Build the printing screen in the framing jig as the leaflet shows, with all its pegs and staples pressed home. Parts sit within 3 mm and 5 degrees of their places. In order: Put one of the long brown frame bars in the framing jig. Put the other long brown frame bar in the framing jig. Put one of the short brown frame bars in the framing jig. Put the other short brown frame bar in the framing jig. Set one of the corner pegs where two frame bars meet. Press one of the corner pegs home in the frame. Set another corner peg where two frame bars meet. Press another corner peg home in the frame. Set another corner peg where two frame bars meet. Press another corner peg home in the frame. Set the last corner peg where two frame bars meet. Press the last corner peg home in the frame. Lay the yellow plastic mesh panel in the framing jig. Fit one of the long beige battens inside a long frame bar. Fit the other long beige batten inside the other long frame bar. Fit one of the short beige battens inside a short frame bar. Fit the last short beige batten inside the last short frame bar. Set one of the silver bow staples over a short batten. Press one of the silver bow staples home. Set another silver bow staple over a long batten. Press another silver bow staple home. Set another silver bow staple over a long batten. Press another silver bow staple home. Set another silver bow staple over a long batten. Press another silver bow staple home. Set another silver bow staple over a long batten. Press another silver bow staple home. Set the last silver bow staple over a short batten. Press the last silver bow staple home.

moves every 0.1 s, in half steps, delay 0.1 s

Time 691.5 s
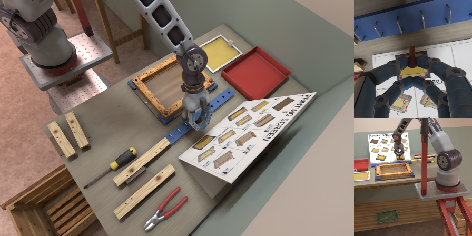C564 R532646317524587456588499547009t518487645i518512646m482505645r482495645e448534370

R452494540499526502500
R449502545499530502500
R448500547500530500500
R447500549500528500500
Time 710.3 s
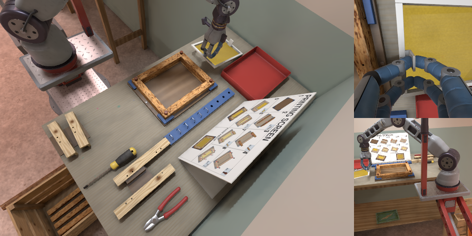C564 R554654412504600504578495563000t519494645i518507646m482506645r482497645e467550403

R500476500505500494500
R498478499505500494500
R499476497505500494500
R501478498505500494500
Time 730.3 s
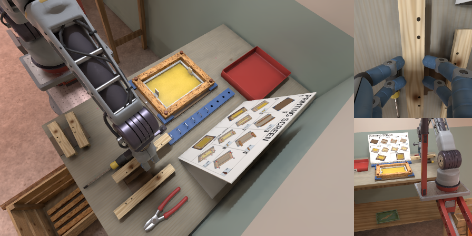C564 R484653288499600500564500424026t518481646i518522646m482523646r482481646e431534344

R533478553501502498500
R538494561
R537500562
R539502563
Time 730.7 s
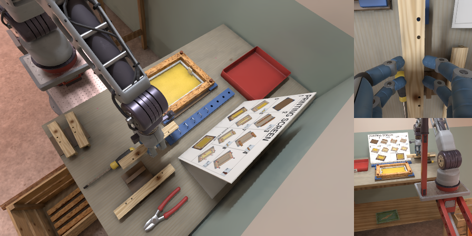C564 R491649300500600500564500423026t518481646i518522646m482523646r482481646e433531351

R541498564
R543500565
R541500564
R541500564
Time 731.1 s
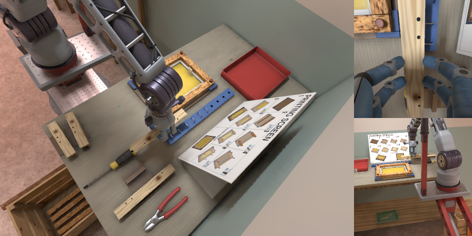C564 R500649313500600500564500423026t518481646i518522646m482523646r482481646e437531358

R539500563
R540500562
R540500562
R537498562
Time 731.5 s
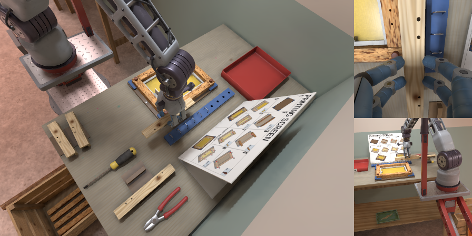C564 R508649326500600500564500423026t518481646i518522646m482523646r482481646e441531364

R536498564
R536498564
R537500562
R540500562
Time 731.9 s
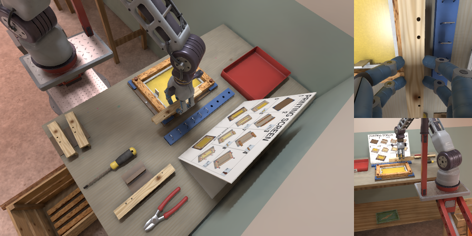C564 R516648340500600500564500423026t518481646i518522646m482523646r482481646e445532370

R541500560
R536502555
R531504548
R523512537
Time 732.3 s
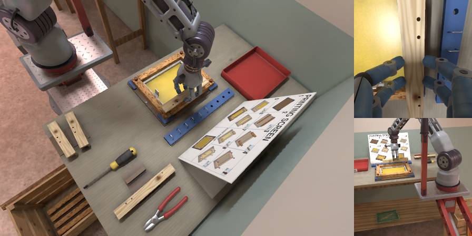C564 R524649352500600500564500423026t518481646i518522646m482523646r482481646e449534375

R515518524
R509522514
R503518506
R502510501
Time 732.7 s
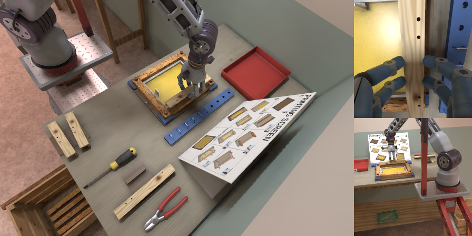C564 R527652357500600500564500423026t518481646i518522646m482523646r482481646e452536377

hold
hold
R500500500
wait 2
R501504498
R502510496500498500500
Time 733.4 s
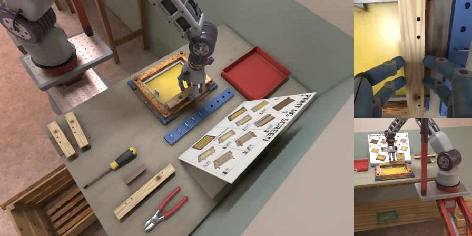C564 R527653357500600500564500423026t518481646i518522646m482523646r482481646e453536376

R500514496i500469486m500471488r500526489
R499514497
R500514500
R500514500
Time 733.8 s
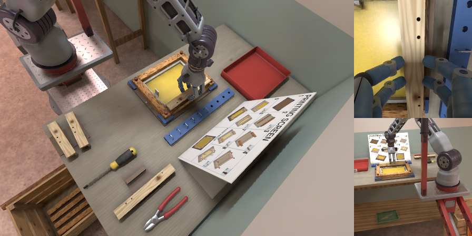C564 R527656356500600500564500423026t518480646i518522646m482522646r482481646e454538376

R500512500
R500510500
hold
hold
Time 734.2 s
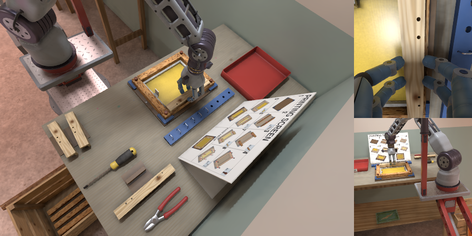C564 R527659356500600500564500423026t518480646i518522646m482522646r482481646e455539376

hold
R500502500
hold
R501502498
hold
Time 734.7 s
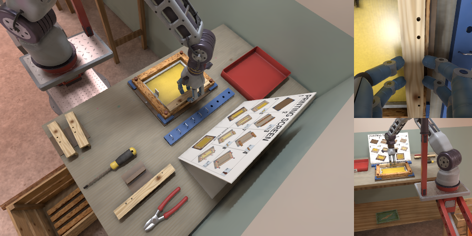C564 R527659356500600500564500423025t518480646i518522646m482522646r482481646e455539376

R500502500
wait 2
Rt500510496i500484494m500485495r500514495
Rt500499500i500499500m500499500r500501500
Ri500501500m500501500r500499500
hold
Rt500501499i500501500m500501500
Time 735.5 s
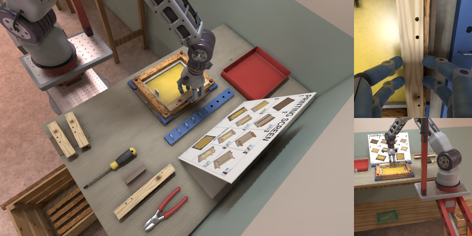C564 R527659356500600500564500423029t518477647i518523646m482524646r482478647e455539376

Rt500500499i500501500m500501500r500500499
Rt500497499i500505500m500504500r500497499
Rt500497500m500505500r500497500
Ri500506500m500505500
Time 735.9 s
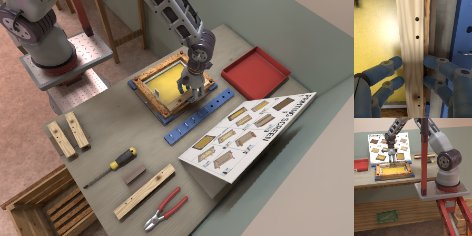C564 R527659356500600500564500423033t518476646i518525646m482525646r482476646e455539376

hold
Rt500499501i500500501m500500501r500498501
Ri500498501m500498501r500498500
Rt500499500
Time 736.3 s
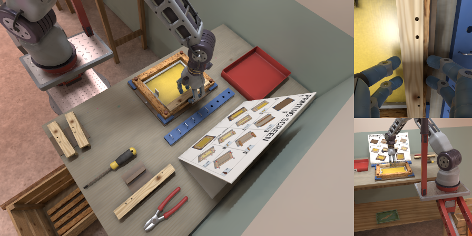C564 R527659356500600500564500423039t518474647i518528646m482528646r482474647e455539375

Rr500499500
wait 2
Rt500503500i500497500m500497500r500503500
Rt500505500i500495500m500495500r500505500
Rt500501500i500499500m500499500r500501500
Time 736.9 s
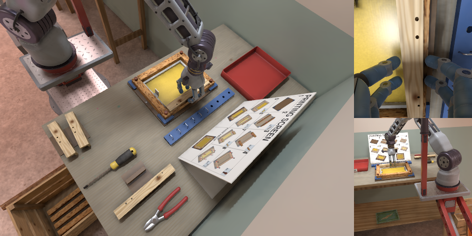C564 R527659356500600500564500423033t518476646i518525647m482525647r482475647e455539375

Rt500503499i500494498m500493498r500506498
Rt500506498i500489497m500489497r500510497
Rt500508498i500486496m500486496r500513496
Rt500507498
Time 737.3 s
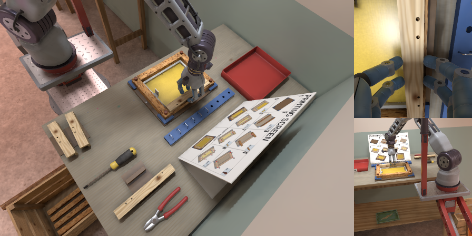C564 R527659356500600500564500423029t518479646i518523646m482524646r482479646e455539375

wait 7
R500500500
R500500500502502501500
R501500498
hold
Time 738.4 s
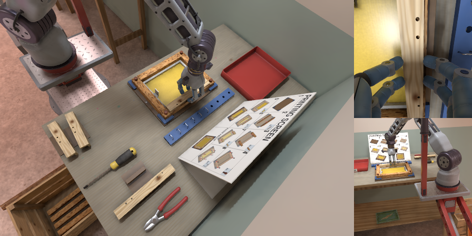C564 R528659356500600500564500423029t518478646i518523646m482524646r482479646e455539375

hold
hold
hold
hold
R498500499
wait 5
Rt500503499i500493498m500493498r500505499
Rt500499500i500499500m500499500r500501500
Ri500501500m500501500r500499500
hold
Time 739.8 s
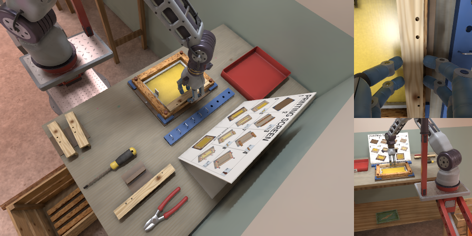C564 R527659356500600500564500423030t518477646i518523646m482524646r482478646e455539375

Rt500499500i500502500m500502500r500499500
Ri500502500m500502500r500499500
Rt500498500i500502500m500502500r500498500
hold
Ri500501500r500498500
Rt500499500i500501500r500498500
Rt500498500
Rr500498500
Rm500501500
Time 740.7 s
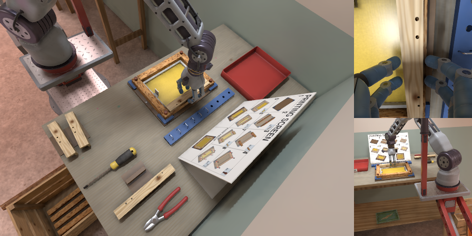C564 R527659356500600500564500423038t518473646i518527646m482527646r482473646e455539375

hold
hold
R498482499
R499464497
R496450491
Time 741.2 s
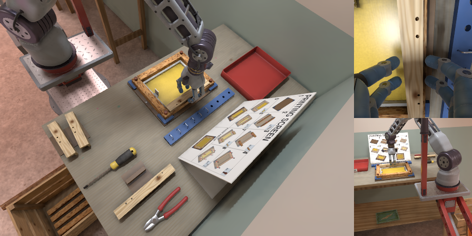C564 R527655355500600500564500423038t518473646i518527646m482527647r482473646e453537375

R492452485
R493468487
hold
R500500500
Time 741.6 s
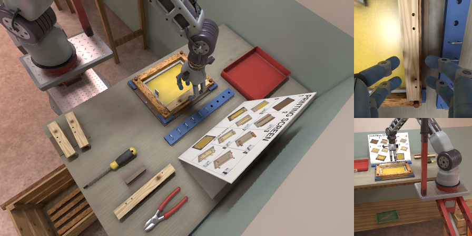C564 R526649353500600501564500423038t518473646i518527646m482527647r482473646e450534375

hold
R498500495
R486500463
R472498429
R465498412
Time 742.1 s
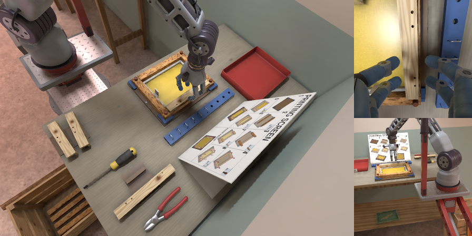C564 R524649348500600500564500423038t518473646i518527646m482527647r482473646e449534372

R465500412
R462502412
R462500412
R464500413
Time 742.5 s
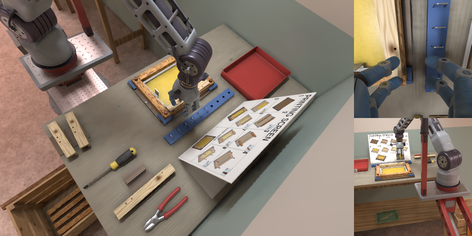C564 R516649330500600501564501423038t518473646i518527646m482527647r482473646e445534363

R467502413
R467502413
R468502411
R466502410
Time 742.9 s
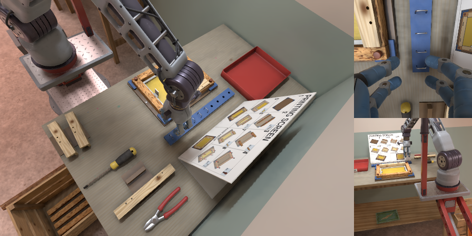C564 R509649311500600501564501423038t518473646i518527646m482527647r482473646e442536354

R463502411
R465502412498498499500
R468502411
R465502412
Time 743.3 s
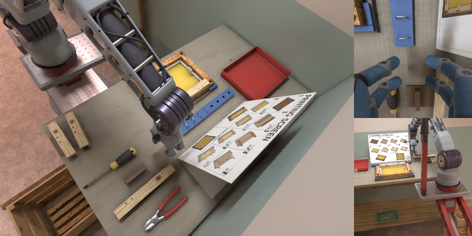C564 R502649292500600501564500423038t518473646i518527646m482527647r482473646e439540344

R461500412
R462500412
R465504416
R468504422
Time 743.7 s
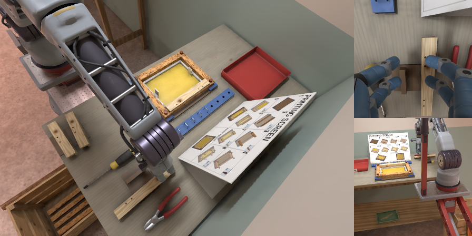C564 R494649274500600500564500423038t518473646i518527646m482527647r482473646e436545334

R473506431
R479520450
R485534469
R490540484
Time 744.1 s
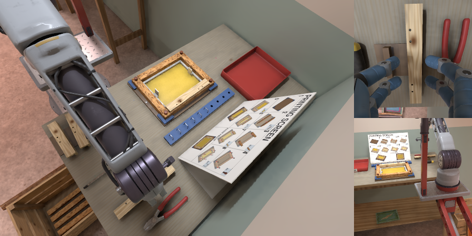C564 R489653261500600501564500423038t518473646i518527646m482527647r482473646e435551327

R495536493
R498528499
R500520500
hold
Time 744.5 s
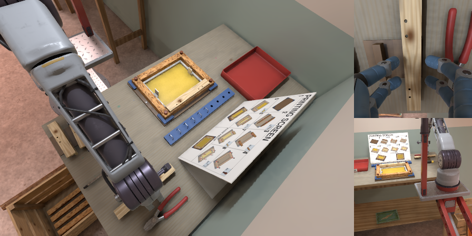C564 R488659259500600500564500423038t518473646i518527646m482527647r482473646e436554326

R500504500
hold
hold
R499506502
R499512502
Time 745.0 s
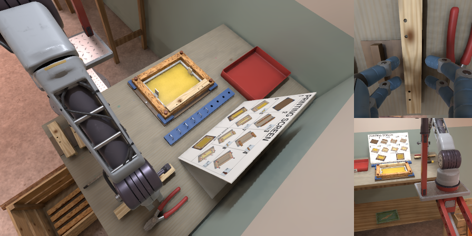C564 R488660259500600500564500423038t518473646i518527646m482527647r482473646e436554325

R500514500
R500514500
R500514500
R500510500
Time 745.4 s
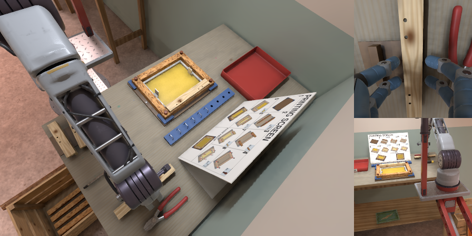C564 R488663260500600500564500423038t518473646i518527646m482527647r482473646e437555325

R500506500500502500500
hold
R500500500
hold
